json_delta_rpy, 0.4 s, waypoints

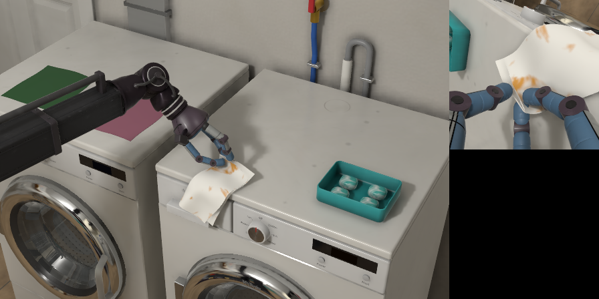R 364 -802 893, -37 -59 -72, 62 42 -67, 11, tips 0 -23 146, 8 2 145, -9 1 145. Camera -920 -501 1867, 79 -19 -58, -24 -97 -1

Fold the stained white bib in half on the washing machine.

{"arm": {"position": {"x": 52.4, "y": -52.6, "z": -0.1}, "rotation": {"roll": 1.1, "pitch": 1.8, "yaw": 2.8}, "grip": 0.00, "thumb": {"thumb_x": 0.0, "thumb_y": 0.9, "thumb_z": 0.0}, "index": {"index_x": -5.5, "index_y": -1.5, "index_z": -2.2}, "middle": {"middle_x": 6.3, "middle_y": -0.7, "middle_z": -2.3}}}
